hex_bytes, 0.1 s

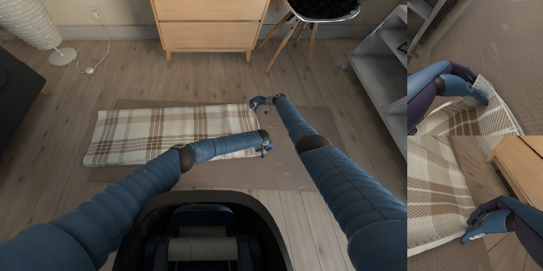R 400 948 671, -8 99 8, -70 -11 71, 29, tips 15 12 145, 22 54 141, 6 57 141, -11 53 138. L 398 947 320, -11 99 -2, -98 -11 -18, 24, tips 14 -19 144, 23 -65 142, 6 -51 143, -11 -52 138. Camera 980, 0 91 41, 100 0 0

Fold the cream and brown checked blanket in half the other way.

83082674E8008007FFDA08028188028008008007FF7F37FF80080080080B8407538008007FFFFF80A75F7E87F483E7EA80082B7EF800800800
